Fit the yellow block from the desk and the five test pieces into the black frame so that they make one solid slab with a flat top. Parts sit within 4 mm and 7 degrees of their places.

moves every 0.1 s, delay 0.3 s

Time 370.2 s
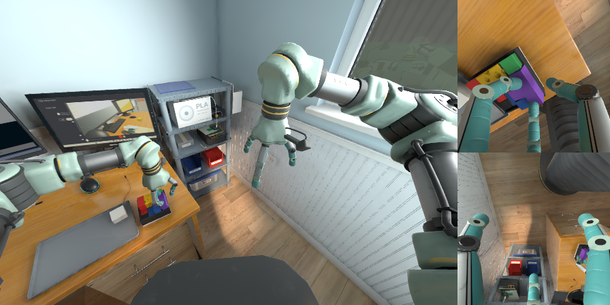C538 R529572332500600500400500494142t500418647i571541647m429541647e594532316 L435631347500600500586500550044t500530647i526485646m474485647e387560297

L500494499501500501500
L500490499
L500490499
hold
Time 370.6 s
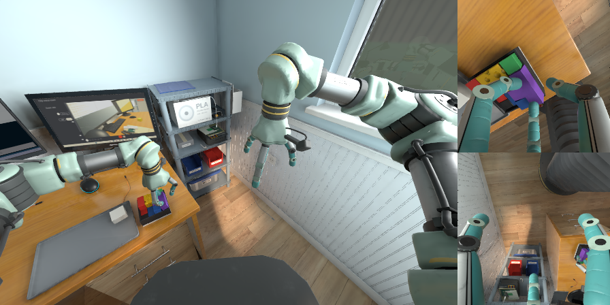C538 R529572332500600500400500494142t500418647i571541647m429541647e594531316 L435631347500600500586500550044t500530647i526485647m474485647e387560296

hold
hold
L509498504
L516498509
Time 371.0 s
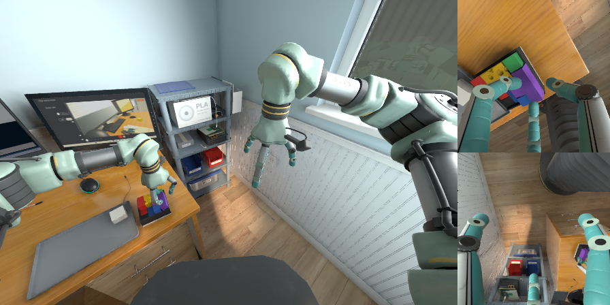C538 R529572332500600500400500494142t500418647i571541647m429541647e594531316 L434629347499600500586500550044t500530647i526485647m474485647e387558296

L520506511
L518515510
L511520506
L505517502
L501510499
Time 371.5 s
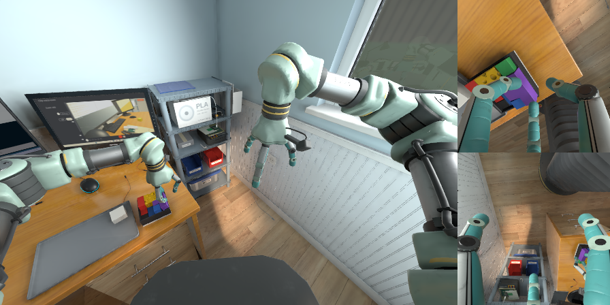C538 R529572332500600500400500494142t500418647i571541647m429541647e594531316 L439629350499600500587500550044t500530647i526485647m474485647e391559299

hold
hold
hold
L500499499
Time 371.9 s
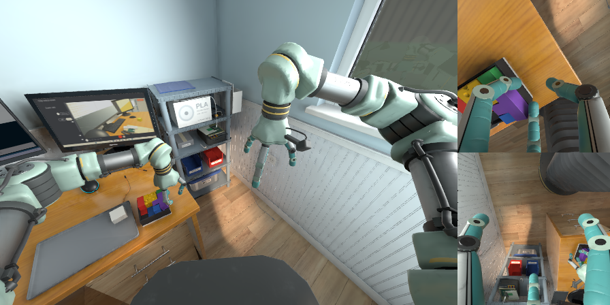C538 R529572332500600500400500494142t500418647i571541647m429541647e594531316 L442636351499600500586501550044t500530647i526485647m474485647e394563301

L498499498
L496499497
L495498496
L495498495
L495498495
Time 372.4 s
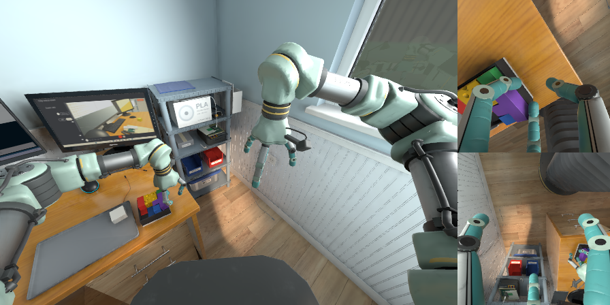C538 R529572332500600500400500494142t500418647i571541647m429541647e594531316 L441636351499600500586500550044t500530647i526485647m474485647e394563301

L496499496
hold
hold
Li499499500m500498500
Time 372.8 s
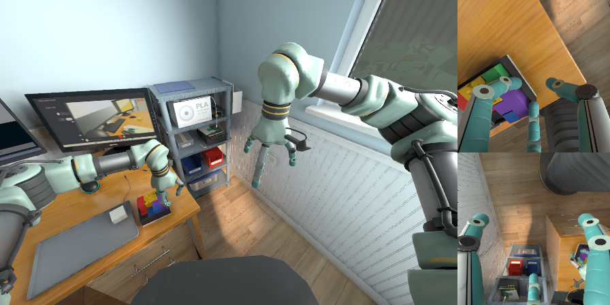C538 R529572332500600500400500494142t500418647i571541647m429541647e594531316 L439636350499600501587500550044t500530647i526485647m474486647e392563300

Lm500497500
L499498499
L501490500m499496500
L502481500i500498499
L491477494
L477480485i501500500m500501500
L470487481
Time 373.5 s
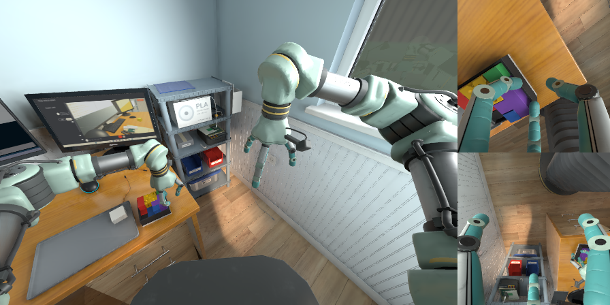C538 R529572332500600500400500494142t500418647i571541647m429541647e594531316 L439635350499600500586500550043t500530647i526485647m475486646e391562300

L474494483
L485498490
L494499496
hold
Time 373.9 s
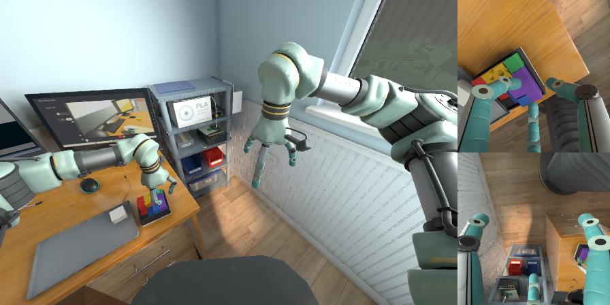C538 R529572332500600500400500494142t500418647i571541647m429541647e594531316 L434629347499600501586500550045t500530647i526484646m474484647e385558295

hold
hold
L489499496500508500500t500503500i502499500m497499500
L476500493500517500500t500511500i510494500m490495500
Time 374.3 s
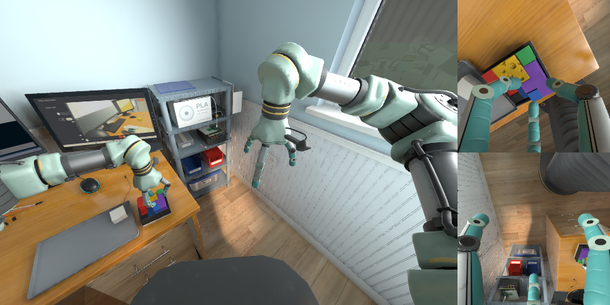C538 R529572332500600500400500494142t500418647i571541647m429541647e594531316 L429628344500600501586500550045t500530647i526485647m474485646e383558292

L464500491500529500500t500511500m490494500
L460500490500538499500
L459500490500544500500
L460500490500547500500
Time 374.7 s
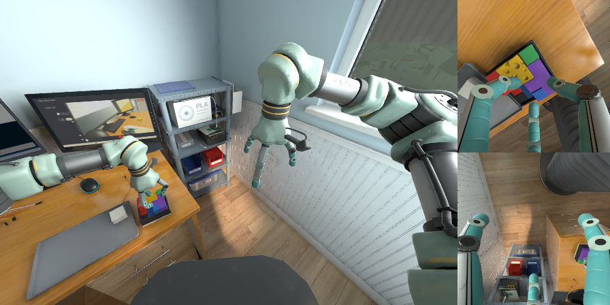C538 R529572332500600500400500494142t500418647i571541647m429541647e594531316 L426629343499600500589500545047t500532647i527484647m473484647e380557290

L461501490500548500500
L460502490500547500500
L459504490500545501500
L460506490500541501500
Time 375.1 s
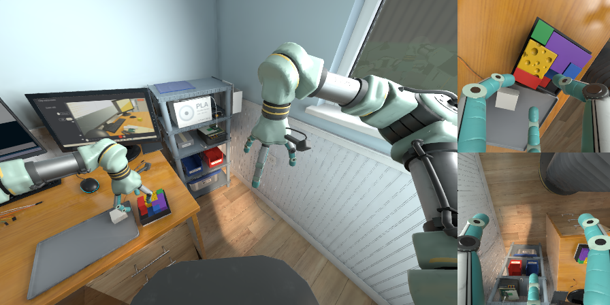C538 R529572332500600500400500494142t500418647i571541647m429541647e595531316 L410629340500600500600500490068t500542647i536479647m464479647e374554281

L468509491500530500500
L478510494500518500500
L489507496500508500500
L496502498500503501500
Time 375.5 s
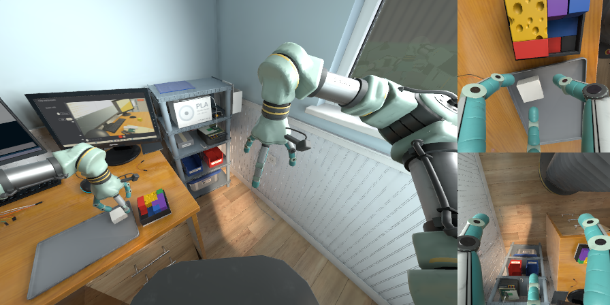C538 R529572332500600500400500494142t500418647i571541647m429541647e595531316 L395631336500600500578500437068t500542647i536479647m464479647e369553273

L500499499
hold
hold
L502508499
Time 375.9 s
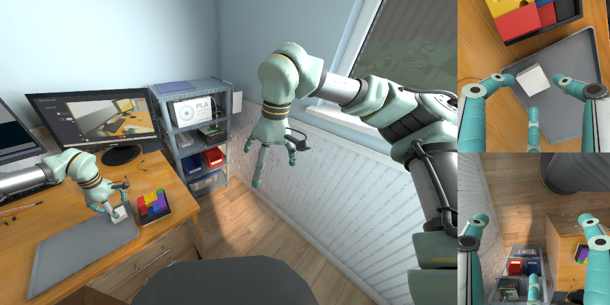C538 R529572332500600500400500494142t500418647i571541647m429541647e595532316 L389634335500600500566500425068t500542647i536479647m464479647e367554271

L502517499
L502522499
L501518499
L501510499
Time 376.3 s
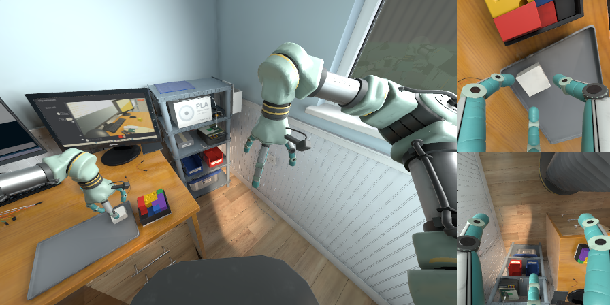C538 R529572332500600500400500494142t500418647i571541647m429541647e595531316 L388634335500600500566500425068t500542647i536479647m464479647e367554271

hold
L501499499
hold
hold
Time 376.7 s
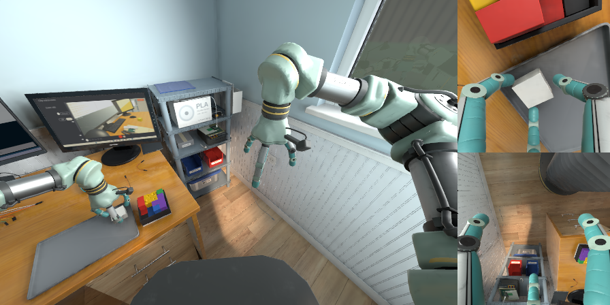C538 R529572332500600500400500494142t500418647i571541647m429541647e595531316 L389643335500600500566500425068t500542647i536479647m464479647e368558272

Lt500491500i493504500m507504500
Lt500498500i498501500m502502500
Lt500494499i493504499m507504499
Lt500494500i495503500m504503500
Lt500494500
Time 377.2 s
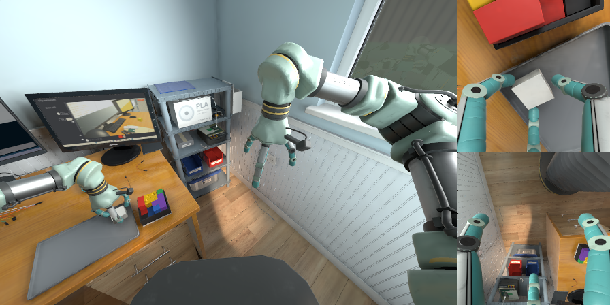C538 R529572332500600500400500494142t500418647i571541647m429541647e595531316 L389643335500600500566500425066t500540647i536479647m465479647e368558272

Lt500498500i499500500m501500500
Lt500498498i495503498m506502498
Lt500494498i490505497m511505497
Lt500491497i486507495m514507495
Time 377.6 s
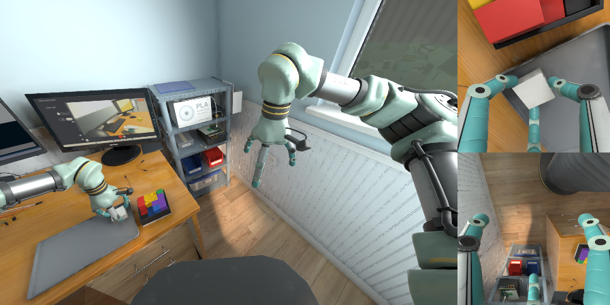C538 R529572332500600500400500494142t500418647i571541647m429541647e595531316 L389643335500600500566500425054t500533647i532482647m468482647e368558272

Lm513507496
hold
Lt500493498
hold
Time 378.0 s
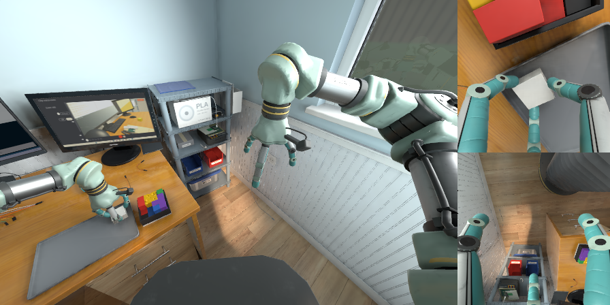C538 R529572332500600500400500494142t500418647i571541647m429541647e595531316 L389643335500600500566500425052t500532646i531483646m469483646e368558272

hold
L502486499
L506474499500501500500
L517461499500502500500
L530457498500505500500
L544462498500508500500
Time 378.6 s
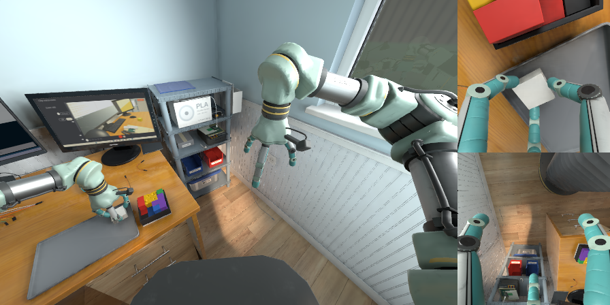C538 R529572332500600500400500494142t500418647i571541647m429541647e595531316 L389642335500600500566500425051t500532646i530484646m469484646e368557272

L554472498499511499500
L557485498499511499500
L553495498499510499500
L538506498500506500500i487505497m513505497
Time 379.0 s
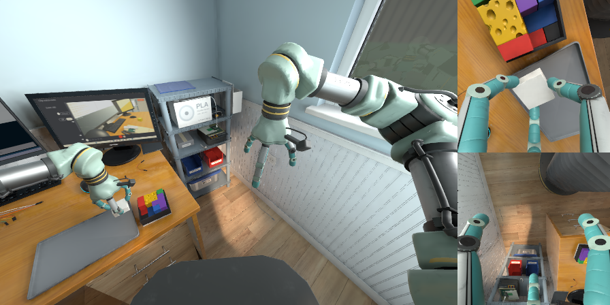C538 R529572332500600500400500494142t500418647i571541647m429541647e595531316 L398628335500600500562500422051t500532646i530484646m469484646e369551273

L523512498500503500500
L509510498
hold
hold
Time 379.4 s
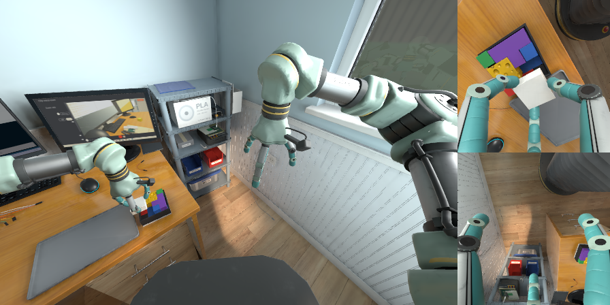C538 R529572332500600500400500494142t500418647i571541647m429541647e594531316 L416625334501600499552499415051t500532646i530484646m469484646e374550281

hold
hold
L501500499
L501501500
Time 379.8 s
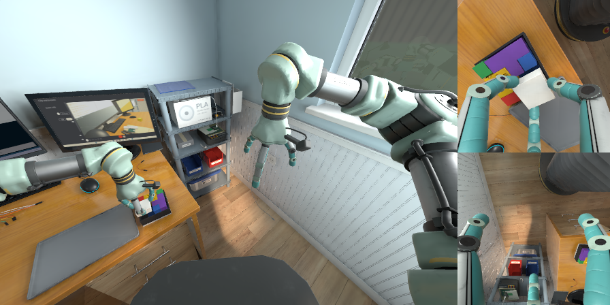C538 R529572332500600500400500494142t500418647i571541647m429541647e594531316 L419628334501600499551499414052t500532646i530483646m469483646e375551282

L501503500
L501504499
L501505499
L501505499
L502505501
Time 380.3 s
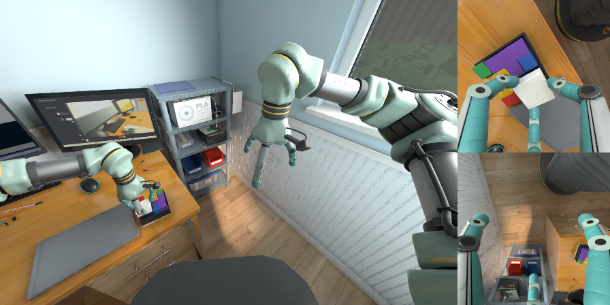C538 R529572332500600500400500494142t500418647i571541647m429541647e594531316 L419629334501600499551499414052t500532646i530483646m469483646e375552283

L502505501
L502504501i487505496m514505496
L501503500
hold
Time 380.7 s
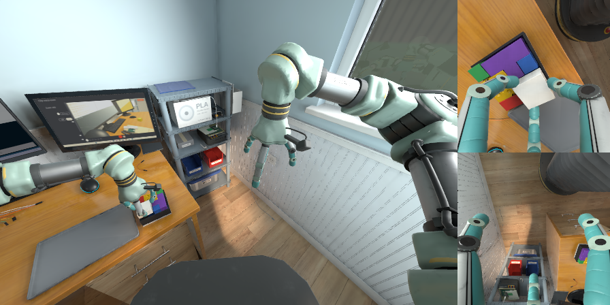C538 R529572332500600500400500494142t500418647i571541647m429541647e594531316 L419632334501600499551499414052t500532646i530483646m469483646e375553283

hold
L501499499t500495498i490504497m511504497
L501498499t500498499i497501499m504501499
Lt500501500i501500500m499500500
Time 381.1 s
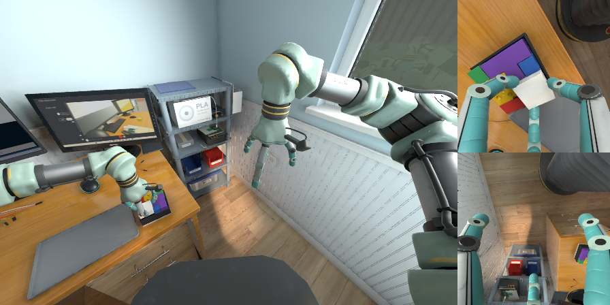C538 R529572332500600500400500494142t500418647i571541647m429541647e594531316 L420633335501600499551499414051t500532646i530483646m469483646e375554284

Lt500502500i502499500m498499500
Lt500504500i502499500m497498500
Lt500504500i503498500m497498500
L500498499i503498500
Lt500503500i501499500m499499500
Lt500503500i501499500
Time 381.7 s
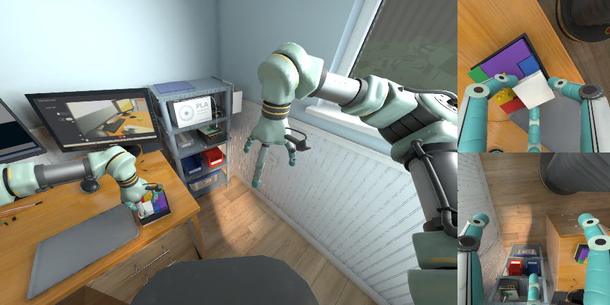C538 R529572332500600500400500494142t500418647i571541647m429541647e594531316 L420633335501600499551499414056t500534646i532482646m467482647e375554284

L501496499t500506501i503498500m498498500
L501486499t500513501i510493500m490494500
L501472498t500513500i511493500m489493500
L502456497t500510500
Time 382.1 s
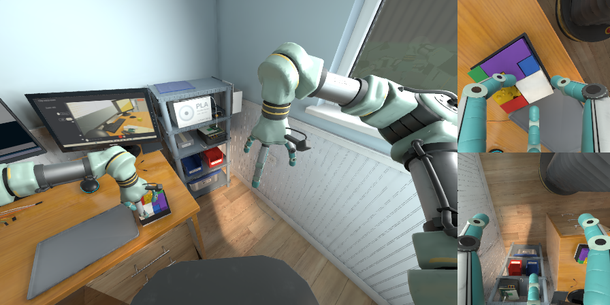C538 R529572332500600500400500494142t500418647i571541647m429541647e594531316 L420633335501600499551499414063t500539646i535481646m465481646e375554284

L504445495m496497500
L506440492
L508443490500500501500
L507455490
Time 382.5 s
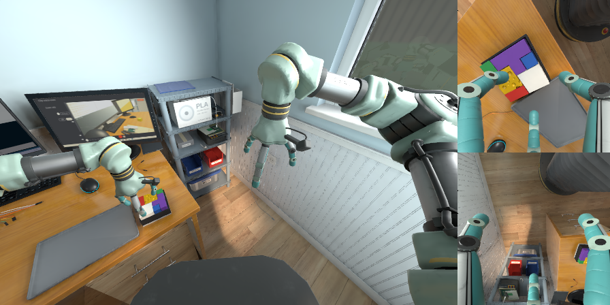C538 R529572332500600500400500494142t500418647i571541647m429541647e594531316 L420622334501600500551499414088t500552646i545474646m455474647e375550282

L506469492
L503483495
L502492498500500500500
hold
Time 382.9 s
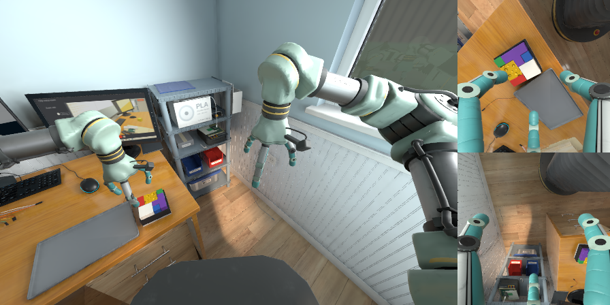C538 R529572332500600500400500494142t500418647i571541647m429541647e594531316 L422603332500600500551500414090t500553647i546474646m454474647e374539280

L501499499
hold
hold
hold
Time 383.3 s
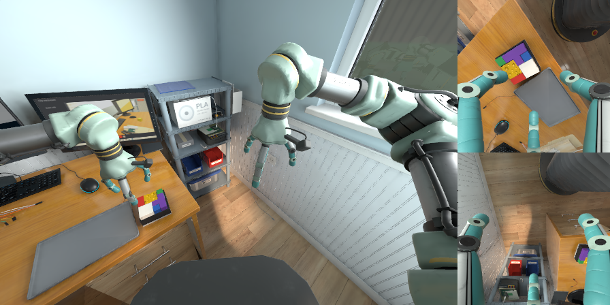C538 R529572332500600500400500494142t500418647i571541647m429541647e594531316 L423600331500600500551500414090t500553647i546474646m454474647e374537280

hold
hold
hold
hold
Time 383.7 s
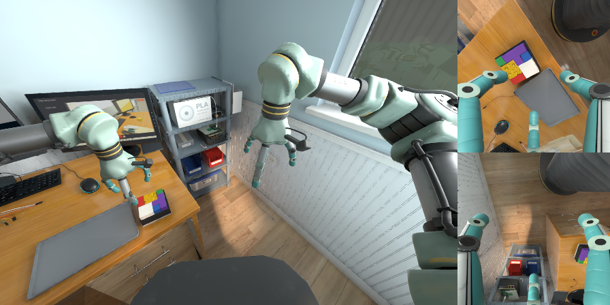C538 R529572332500600500400500494142t500418647i571541647m429541647e594531316 L423600331500600500551500414090t500553647i546474646m454474647e374537280

hold
hold
hold
hold
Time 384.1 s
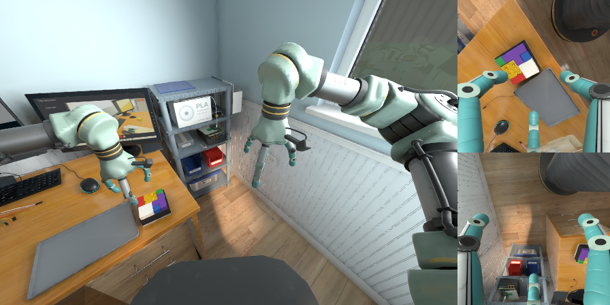C538 R529572332500600500400500494142t500418647i571541647m429541647e594531316 L423600331500600500551500414090t500553647i546474646m454474647e374537280

done
